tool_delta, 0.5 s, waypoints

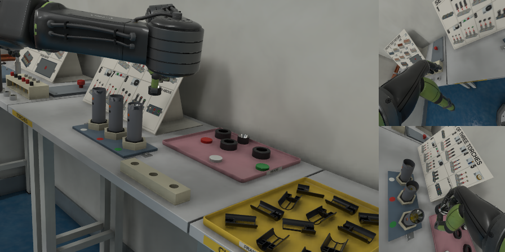R -72 273 1124, 0 100 1, -1 -1 100, 17, tips 17 24 107, 17 67 108, 6 45 62, -10 43 56, -22 42 51. L -550 240 1318, 1 100 0, -46 0 -89, 96, tips 15 12 123, 21 -106 124, 4 -106 125, -13 -107 122, -28 -104 102. Base. Camera 422, 2 31 95, 100 -7 0

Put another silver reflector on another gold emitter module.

R596528495500501487485t500503498i501494498m500499501r500500500l501500500 L499500500 B500500500
